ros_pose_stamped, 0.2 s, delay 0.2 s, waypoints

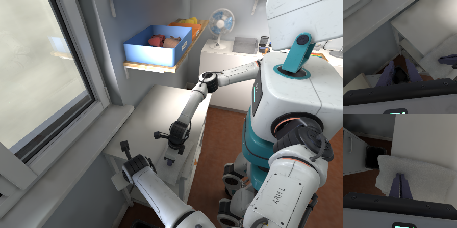R 437 140 801, 18 0 -98, 1 -100 1, 4. L 541 316 915, 43 -27 -86, -53 -85 0, 40. Base. Camera 254 578 1545, 27 -70 -66, -94 -34 -2
right_pose: {position: {x: 0.4370, y: 0.1403, z: 0.8009}, orientation: {x: 0.996, y: 0.006, z: 0.089, w: 0.002}}
right_gripper: {position: 0.0038}
left_pose: {position: {x: 0.5414, y: 0.3163, z: 0.9153}, orientation: {x: 0.927, y: -0.269, z: 0.251, w: 0.071}}
left_gripper: {position: 0.0401}
base: {forward: 0.0000, left: 0.0000, turn_left: 0.000}

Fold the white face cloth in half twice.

right_pose: {position: {x: 0.4376, y: 0.1245, z: 0.7999}, orientation: {x: 0.996, y: 0.006, z: 0.089, w: 0.004}}
right_gripper: {position: 0.0070}
left_pose: {position: {x: 0.5415, y: 0.3163, z: 0.9152}, orientation: {x: 0.927, y: -0.269, z: 0.251, w: 0.071}}
